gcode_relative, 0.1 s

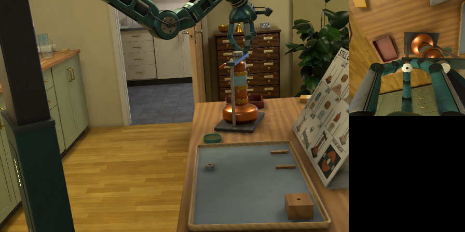R 650 -54 262, 1 0 -100, -99 -13 -1, 19, tips 0 -17 152, 16 9 153, -16 9 153. Base. Camera -284 -1184 484, 46 83 -30, 86 -50 -9

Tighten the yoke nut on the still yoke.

G91 G1 X0.0 Y0.0 Z0.0 A0.0 B0.0 C0.0 S20.2
M100 (thumb) 0.0 -4.3 1.0
M100 (index) 6.0 2.0 2.0
M100 (middle) -6.1 3.6 2.1
